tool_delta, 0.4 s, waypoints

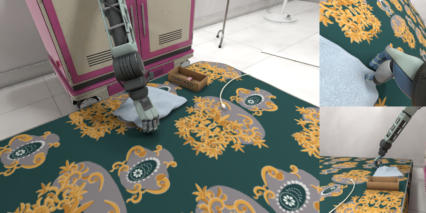R -54 488 499, -14 98 17, 62 22 -75, 24, tips 13 22 104, 18 58 105, 3 59 105, -11 58 102, -24 59 92. Camera 507, -2 64 77, 100 3 0

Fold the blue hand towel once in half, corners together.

R500501500500500500487t500506499i500496500m500497500r500495500l500495500
